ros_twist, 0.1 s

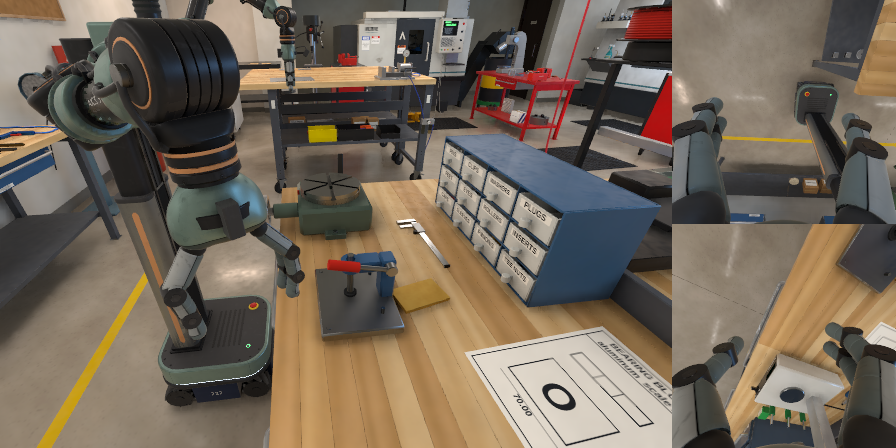R 351 -801 244, 7 -7 -100, 87 50 3, 90, tips 0 -54 145, 12 53 147, -12 53 147. L 411 360 325, 0 0 -100, 0 -100 0, 126, tips 0 75 145, 12 -74 147, -12 -74 147. Camera 422 -1073 499, 10 85 -51, 99 -12 -1

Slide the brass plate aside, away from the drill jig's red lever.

right_twist: {linear: {x: 0.162, y: 0.048, z: -0.051}, angular: {x: -0.06, y: -0.26, z: -0.92}}
right_gripper: {position: 0.090}
right_thumb: {thumb_x: 0.000, thumb_y: 0.000, thumb_z: 0.000}
right_index: {index_x: 0.000, index_y: 0.000, index_z: 0.000}
right_middle: {middle_x: 0.000, middle_y: 0.000, middle_z: 0.000}
left_twist: {linear: {x: 0.000, y: 0.000, z: 0.000}, angular: {x: 0.00, y: 0.00, z: 0.00}}
left_gripper: {position: 0.126}
left_thumb: {thumb_x: 0.000, thumb_y: 0.000, thumb_z: 0.000}
left_index: {index_x: 0.000, index_y: 0.000, index_z: 0.000}
left_middle: {middle_x: 0.000, middle_y: 0.000, middle_z: 0.000}
